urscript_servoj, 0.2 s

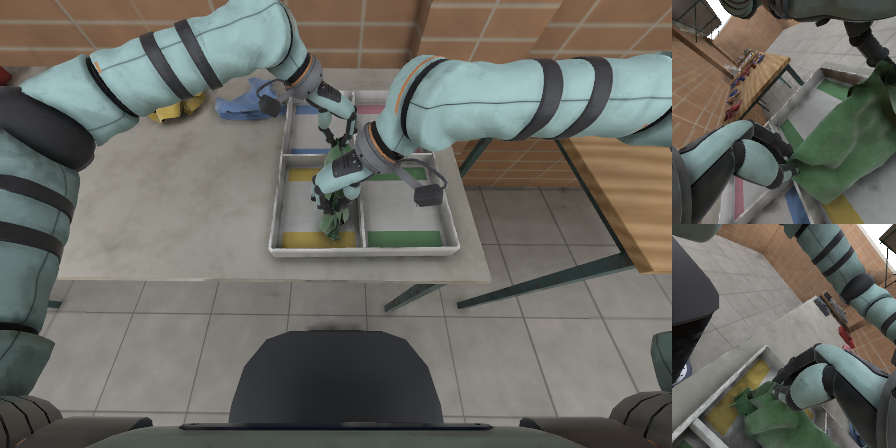R joints 99 57 -72 124 114 -58 12, 391 0 121, 0 1 -100, -4 100 1, 0, tips 13 37 102, 18 47 105, 4 47 104. L joints 94 44 -65 87 126 -74 -8, 544 -3 118, 0 0 -100, -4 100 0, 0, tips 15 -33 103, 21 -45 105, 4 -46 105. Torso joints 154. Base. Head 0 49. Camera 195 0 445, 45 0 -89, 0 -100 0
servoj([1.7288, 0.9906, -1.2640, 2.1677, 1.9810, -1.0203, 0.2019]) # right
rq_move(255) # right
set_thumb([0.013, 0.037, 0.102]) # right
set_index([0.018, 0.047, 0.105]) # right
set_middle([0.004, 0.047, 0.104]) # right
servoj([1.6482, 0.7738, -1.1284, 1.5235, 2.1963, -1.2918, -0.1400]) # left
rq_move(255) # left
set_thumb([0.015, -0.033, 0.103]) # left
set_index([0.021, -0.045, 0.105]) # left
set_middle([0.004, -0.046, 0.105]) # left
set_torso([0.154])
set_base([0.000, 0.000, 0.0000])
set_head([0.0004, 0.8493])

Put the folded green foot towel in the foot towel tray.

servoj([1.6933, 1.0467, -1.2552, 2.1954, 1.9956, -1.0197, 0.1570]) # right
rq_move(254) # right
set_thumb([0.016, 0.054, 0.094]) # right
set_index([0.017, 0.034, 0.099]) # right
set_middle([0.004, 0.041, 0.101]) # right
servoj([1.6560, 0.7236, -1.1393, 1.4945, 2.1657, -1.2734, -0.1266]) # left
set_thumb([0.015, -0.053, 0.094]) # left
set_index([0.016, -0.031, 0.098]) # left
set_middle([0.004, -0.040, 0.101]) # left
set_base([0.000, 0.000, 0.0001])
